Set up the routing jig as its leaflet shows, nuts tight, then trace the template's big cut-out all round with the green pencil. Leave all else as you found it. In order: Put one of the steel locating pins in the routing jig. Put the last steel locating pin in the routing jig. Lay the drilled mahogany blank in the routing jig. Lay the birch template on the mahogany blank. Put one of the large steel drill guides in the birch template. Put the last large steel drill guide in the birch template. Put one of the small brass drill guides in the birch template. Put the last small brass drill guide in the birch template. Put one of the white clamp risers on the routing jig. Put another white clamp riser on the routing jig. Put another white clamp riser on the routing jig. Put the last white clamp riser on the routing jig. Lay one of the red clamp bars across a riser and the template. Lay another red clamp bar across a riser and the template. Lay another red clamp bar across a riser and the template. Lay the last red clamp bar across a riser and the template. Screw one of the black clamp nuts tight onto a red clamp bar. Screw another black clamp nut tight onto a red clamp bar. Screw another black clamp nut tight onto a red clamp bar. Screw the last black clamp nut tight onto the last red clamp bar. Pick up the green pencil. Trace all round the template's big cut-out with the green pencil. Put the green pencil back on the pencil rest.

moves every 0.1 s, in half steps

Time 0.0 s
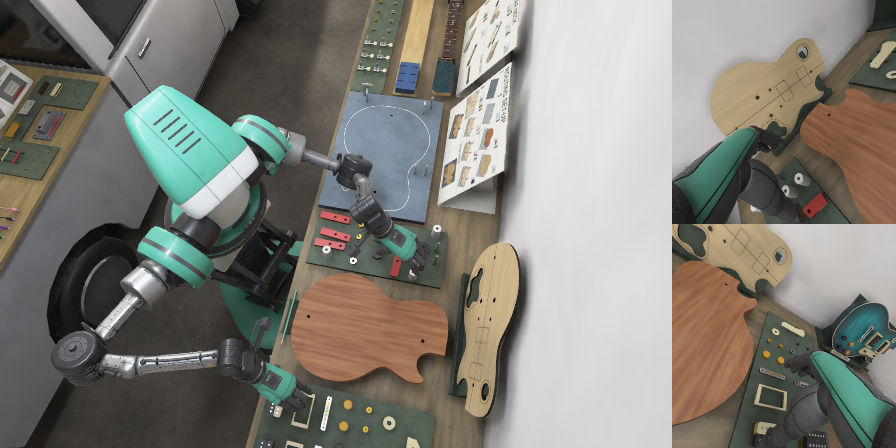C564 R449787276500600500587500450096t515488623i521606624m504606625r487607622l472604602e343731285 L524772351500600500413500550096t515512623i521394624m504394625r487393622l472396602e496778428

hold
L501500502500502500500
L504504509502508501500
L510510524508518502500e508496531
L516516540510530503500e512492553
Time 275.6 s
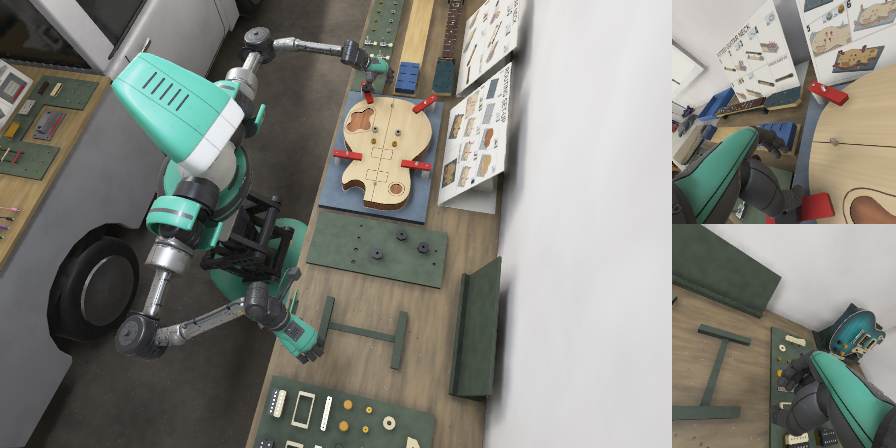C564 R464772300500600501578500437028t515525624i521568625m504569625r488569622l473571609e365750299 L520800535500600501411500455053t522484624i523416625m506416625r490460566l478461560e417760551

L473502501t497511501
L472500511t495508500e473526501
L478500519t493505500e477524500
L486500525t492502500
L498500529t492498500
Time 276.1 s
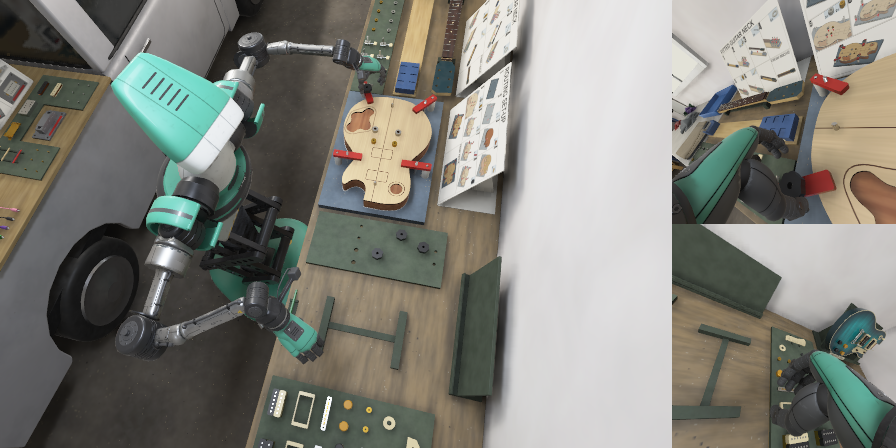C564 R464772300500600501578500437028t515525624i521568625m504569625r488569622l473571609e365751299 L514800537500600501411500455066t520497624i523416625m506416625r490460566l478461560e411765551

L509498527t492495500
L505498524t494492500
L487498523t494488500
L474500505t498488500
L471500477t502496500
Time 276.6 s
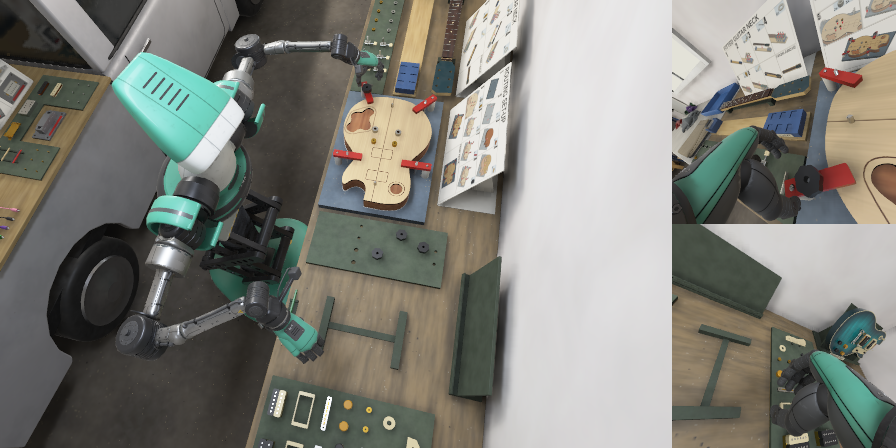C564 R464772301500600500578500438028t515525624i521568625m504569625r488569622l473571609e365751299 L511800543500600500411500455059t511490624i523416625m506416625r490460566l478461560e407766551

L479498458t504500500
L491500458
L501502469
hold
hold
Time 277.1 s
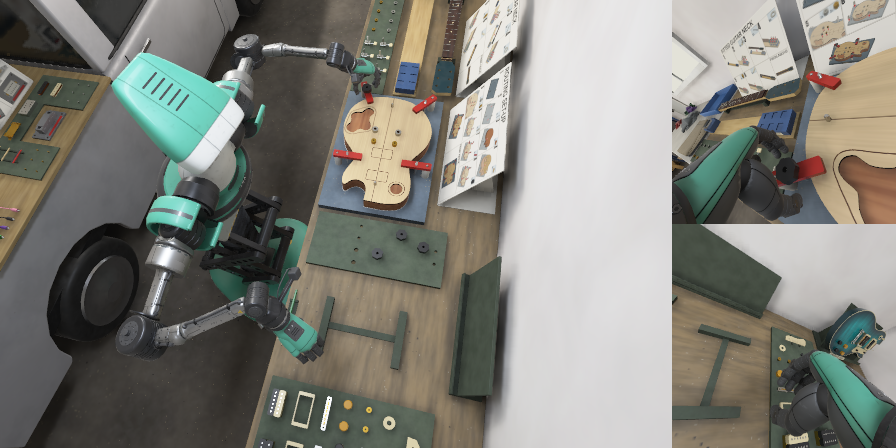C564 R464772300500600500578500438028t515525624i521568625m504569625r488569622l473571609e365751299 L509801534500600501411500455059t515490624i523416625m506416625r490460566l478461560e407766551

L500500500
hold
Lt500494500i500506500m500505500
Lt500488500i500511500m500511500
Lt500488500i500512500m500512500
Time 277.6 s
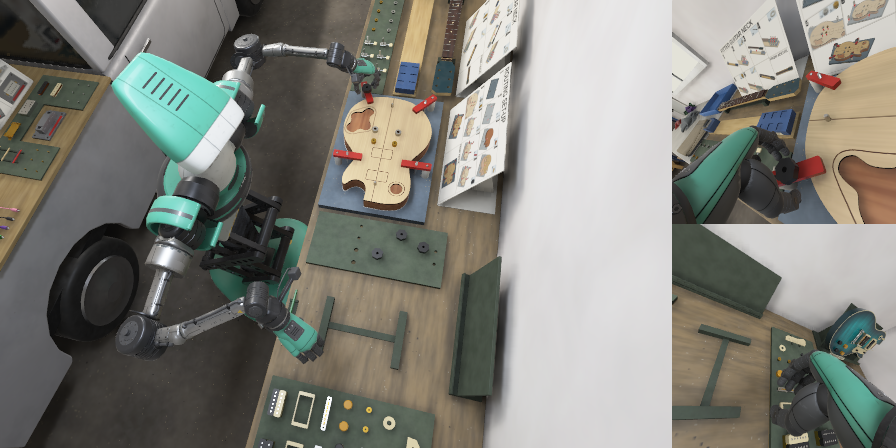C564 R464772301500600500578500438028t515525624i521568625m504569625r488569622l473571609e365751299 L509801534500600501411500455045t515483624i523424625m506423625r490460566l478461560e407766551

Lt500489500i500512500m500511500
Lt500491500i500511500m500511500
Lt500494500i500501500m500500501
Lt501493498i499504498m500504498r500500499l500500499
Lt502477492i498511496m499510495r500500497l501500497
L498500499t504465485i498520494m499519492
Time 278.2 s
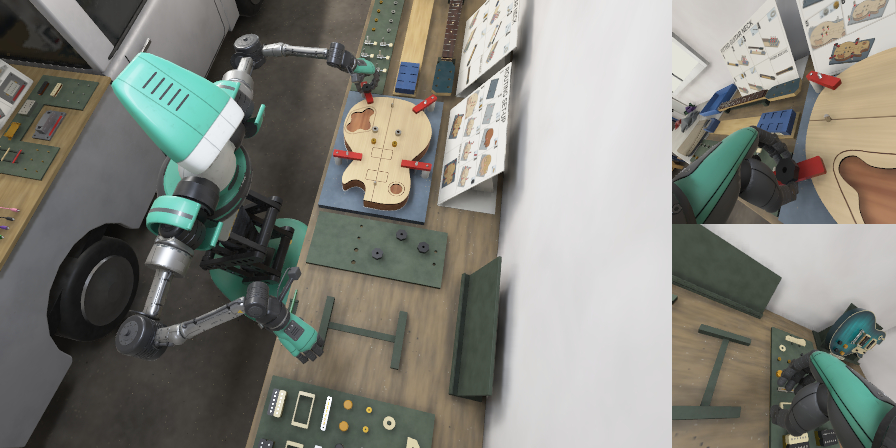C564 R464772301500600500578500438028t515525624i521568625m504569625r488569622l473571609e365751299 L509801534500600501411500455031t515475624i523429625m506428625r490460565l478461559e407766551

Li498520494r500500497
Lt504465485i498522493m500521492r500500497l501500498
Ll501500498
Lr500500497l500500498
Lt503465485r500500497l500500498
hold
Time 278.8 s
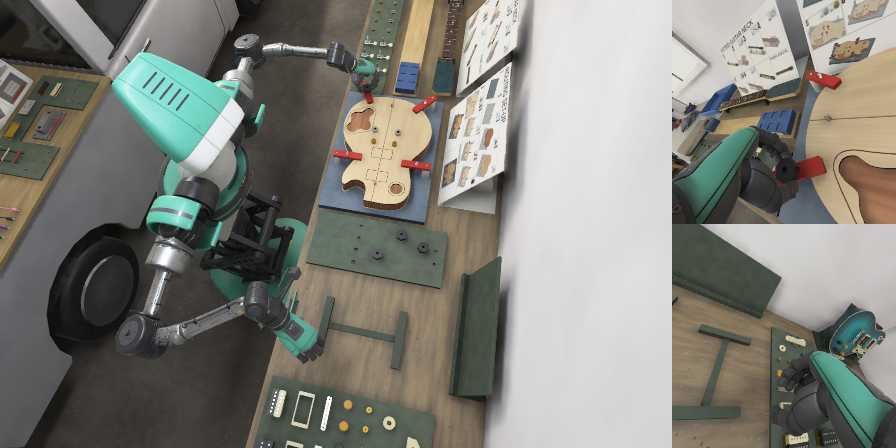C564 R464772301500600500578500438028t515525624i521568625m504569625r488569622l473571609e365751299 L509801534500600501411500455029t516474624i525430625m507429625r490460560l479461555e407766551

Li497521494r500499497l500499498
hold
hold
L498498499500516500500r500499499l500499499e492512498
L500498500500532500500
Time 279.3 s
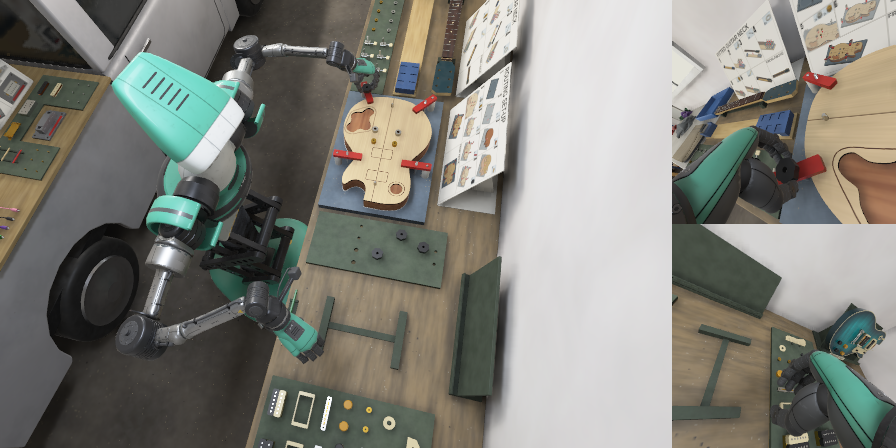C564 R464772301500600500578500438028t515525624i521568625m504569625r488569622l473571609e365750299 L509801535500600501407500462029t516474624i525430625m507430625r490459557l478459552e406767551

L500498500498536499500
L498498499498538499500t502464485r499499499l500499499
L498498499500538500500
L498498499501538498500e492510498
L498498499501538498500t500464485r500498500
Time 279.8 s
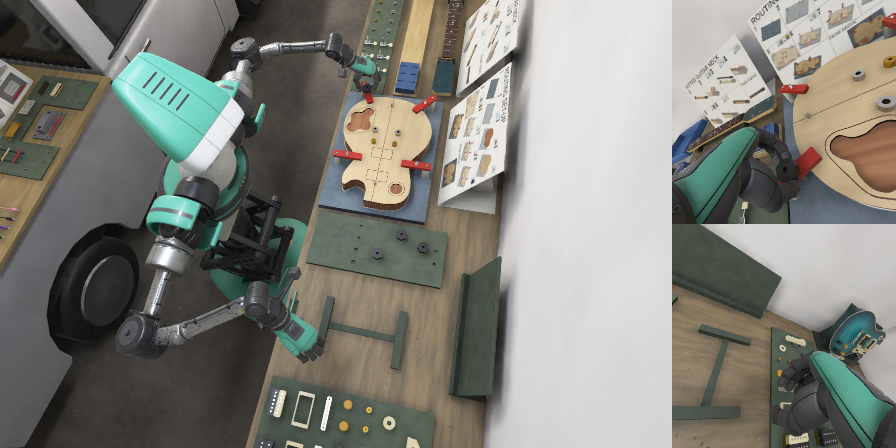C564 R464772301500600500578500438028t515525624i521568625m504569625r488569622l473571609e365750299 L509801535500600501400500496029t518474624i524430625m507430625r490458556l478458551e403769551

L499498498500538500500
L501500498500538500500
L499500498500538500500
L499498498500538500500e511504499
L499498498500536500500
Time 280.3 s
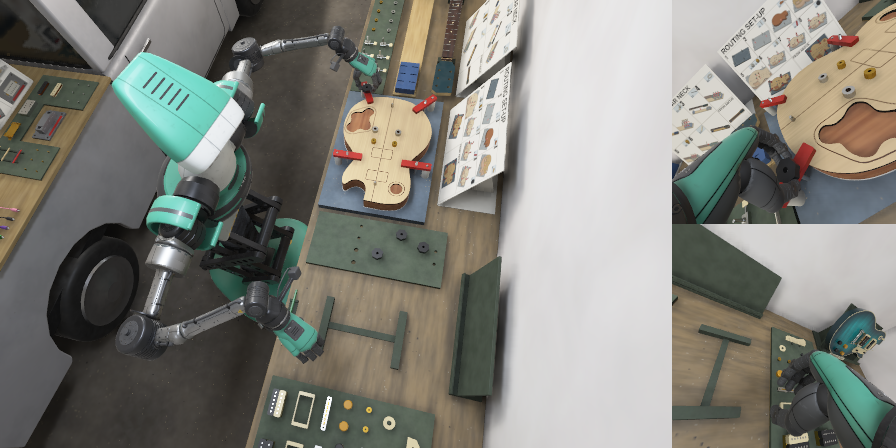C564 R464772301500600500578500438028t515525624i521568625m504569625r488569622l473571609e365751299 L509801535500600501405500530029t520474624i524430625m506431625r490457556l478458551e404769551

L499500498498528499500t496464485m499518493
L499500498498520499500
L497500497500516500500
L499500498500514500500t494464484i498522493m501516493
L499500498499514502500
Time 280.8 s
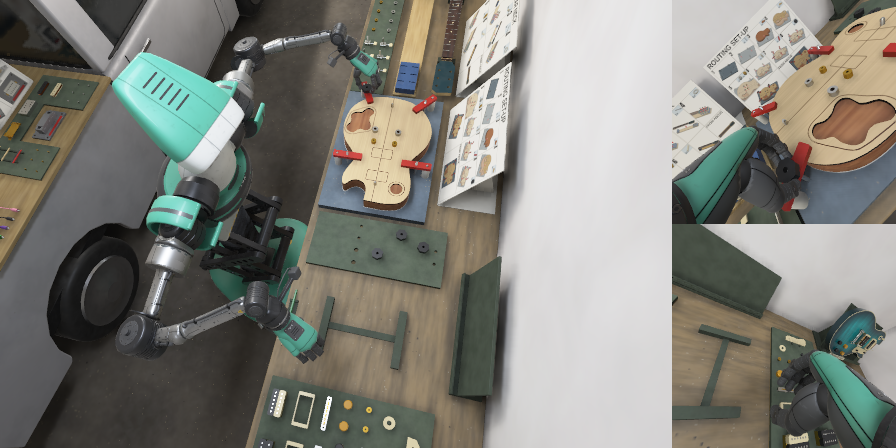C564 R464772301500600500578500438028t515525624i521568625m504569625r488569622l473571609e365751299 L509801535501600500410501545028t520474624i524430626m505432625r490457556l478458551e406768551

L499500498499514502500t493464484
L499500498500514500500
L497500495500514500500
L497500495502516501500t492464484
L499500496500516500500
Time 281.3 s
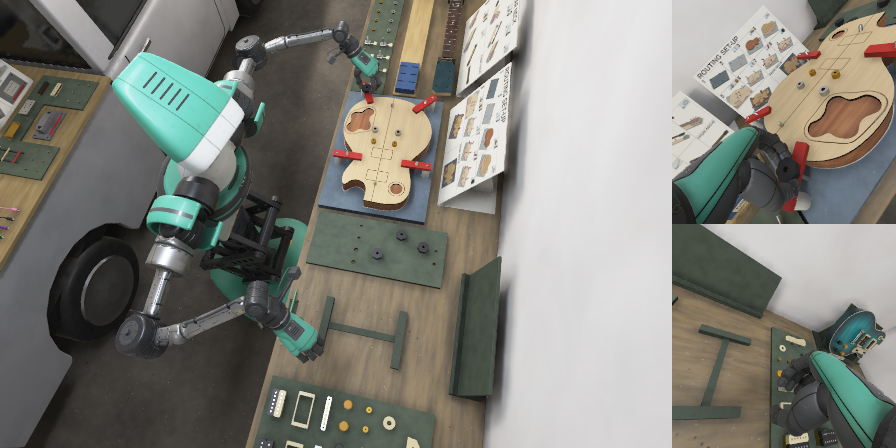C564 R464772301500600500578500438028t515525624i521568625m504569625r488569622l473571609e365751299 L509801535501600500416500554028t520474624i525430626m505432625r490457556l478458551e408767551

L499500496499514502500t491465484
L497500495499514502500
L497500495500516500500
L500498500500496500500
hold
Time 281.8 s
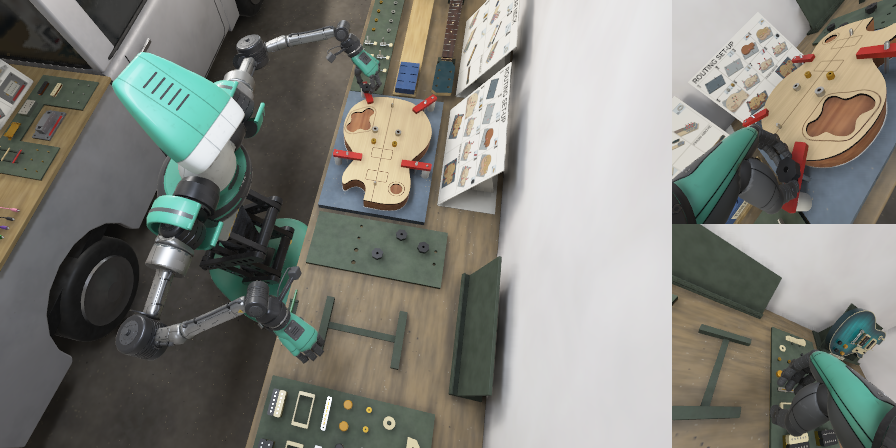C564 R464772301500600500578500438028t515525624i521568625m504569625r488569622l473571609e365751299 L510801535501600500419501558028t517474624i525430625m505432624r490457556l478458551e409766551

Lt492464485
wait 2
Lt496478493i498513497m500510497
Lt500496499i500502499m500502499
Lt501501500i500499500m500499500
Lt500501500i500498500m500498500
Lt499501500i500498500m500498500
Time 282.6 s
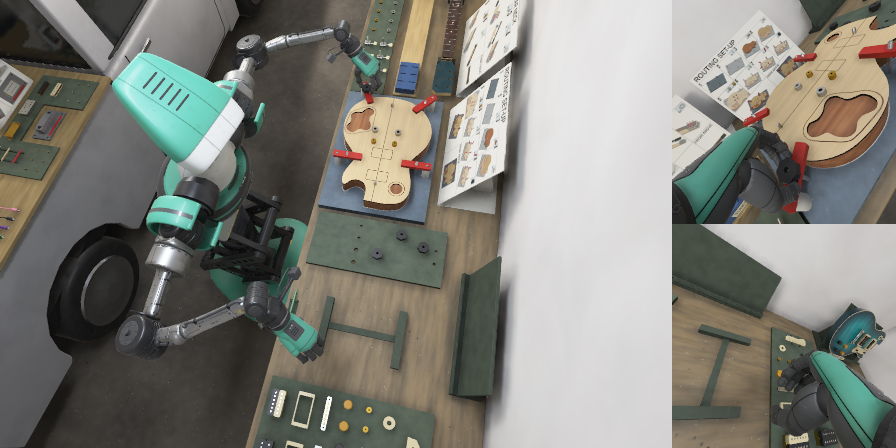C564 R464772301500600500578500437028t515525624i521568625m504569625r488569622l473571609e365751299 L510801535501600500418501557033t517477624i525428626m505430625r490457556l478458551e409766551

Lt499502500i500498500m500498500
Lt499508500i499494500m501492500r500502502l500501502
Lt499511500i499491500m501488500r500501503
L500500500t499508500i499494500m501491500r500502506l501502506
Lm501497500r500500504l501501503
Lr500501503l501502504
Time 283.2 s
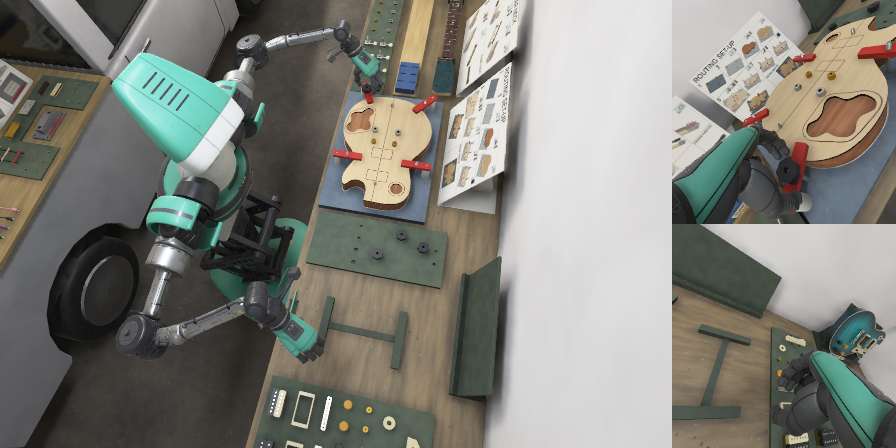C564 R464772301500600500578500438028t515525624i521568625m504569625r488569622l473571609e365751299 L510801535501600500418501558053t516487624i524420626m506419625r490459561l478460556e409766551

Lr500500502l501501503
Lr500500502
Lt500499500r500500502
L500492492r500500502l500500501
L503474474500502500500l500500501
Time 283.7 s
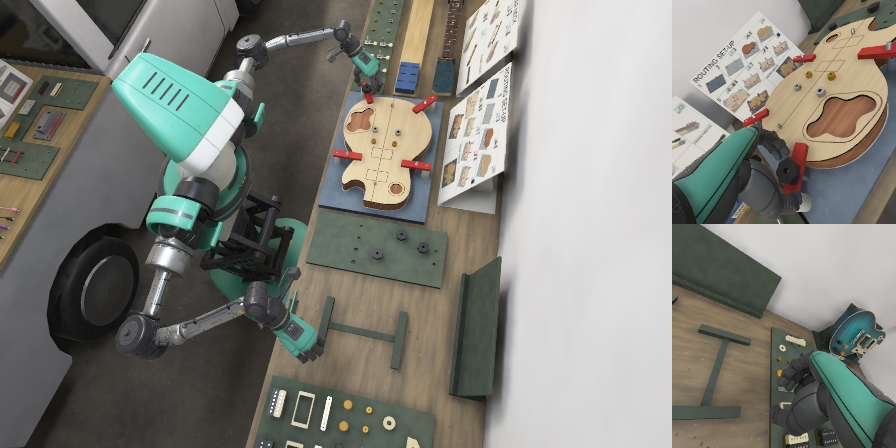C564 R464772301500600500578500438028t515525624i521568625m504569625r488569622l473571609e365751299 L510800535501600500418501558052t515487624i524420626m507420625r490459564l479461559e409766551

L507466448r500501501
L514478417500504500500r500501501
L519494397500506500500
L518498393500506500500
L516496392500504500500
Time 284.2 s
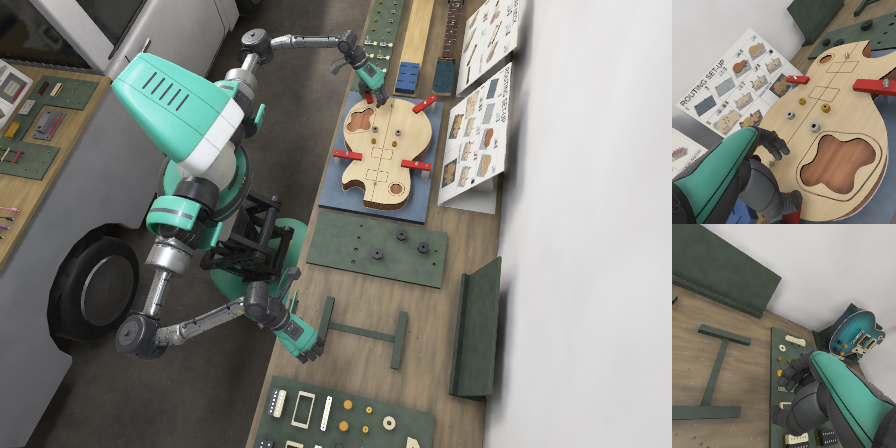C564 R464772300500600500578500437028t515525624i521568625m504569625r488569622l473571609e365751299 L514795512500600500421500561052t515487624i524420626m507420625r490460566l479461559e416760551

L516496392500504500500
L516496392500506500500
L515498390498506499500
L515498390498506499500
Re502500501 L514500392501506498500e565454471
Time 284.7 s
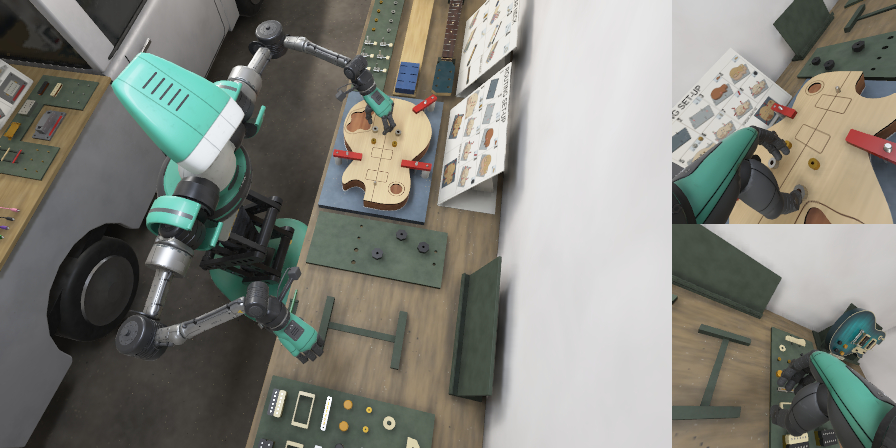C564 R464772301500600500578500437028t515525624i521568625m504569625r488569622l473571609e365751299 L518795482499600500424499565052t515487624i524420626m507420625r490460566l479461559e432750547

L514500392501504498500e567452463
L516498392499504498500e568450453
L516500392498506499500
L518498393498506499500
L517502390
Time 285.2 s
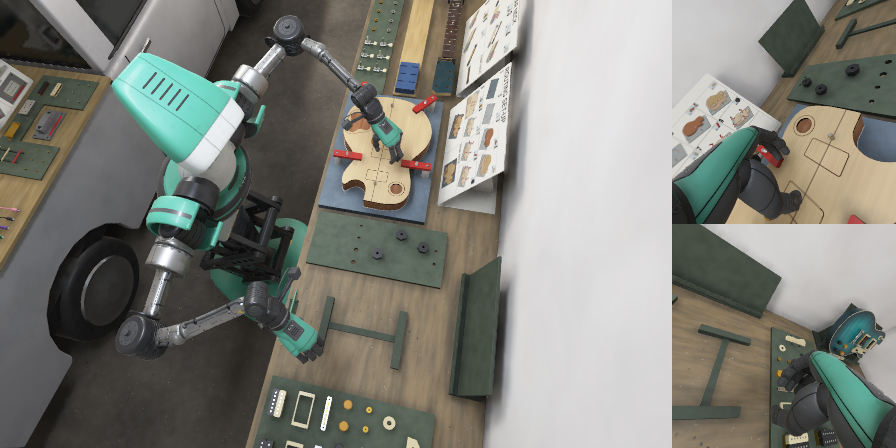C564 R464772301500600500578500437028t515525624i521568625m504569625r488569622l473571609e365751299 L523795453500600501427499569052t515487624i524420626m507420625r490460566l479461559e451737533

L516504392500504500500
L516502394501506498500e557472419
L515498390499506498500e550472414
L517494388499506498500
L519494391
